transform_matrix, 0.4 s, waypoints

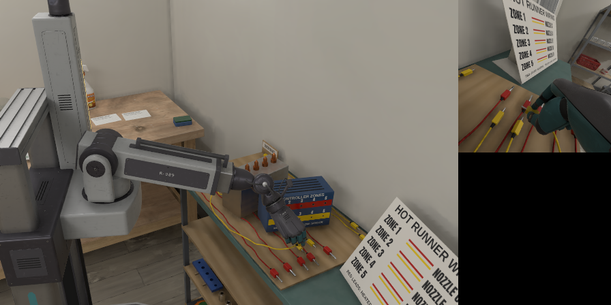R 655 -138 918, 32 13 -94, 38 -92 0, 0, tips 17 44 121, 16 64 122, 7 33 71, -8 28 64, -17 31 57. Base. Camera 255 -1260 1884, 13 87 -48, 99 -14 1
matrix: 0.867 0.385 0.315 0.655 0.362 -0.923 0.132 -0.138 0.342 0.000 -0.940 0.918; gripper: 0.000; thumb: 0.017 0.044 0.121; index: 0.016 0.064 0.122; middle: 0.007 0.033 0.071; ring: -0.008 0.028 0.064; little: -0.017 0.031 0.057
base: 0.000 0.000 0.000

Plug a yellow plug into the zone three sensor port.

matrix: 0.726 0.635 0.265 0.654 0.596 -0.773 0.219 -0.137 0.344 -0.002 -0.939 0.918; thumb: 0.022 0.080 0.095; index: 0.024 0.023 0.101; middle: 0.007 0.033 0.070; ring: -0.008 0.028 0.063; little: -0.016 0.031 0.058
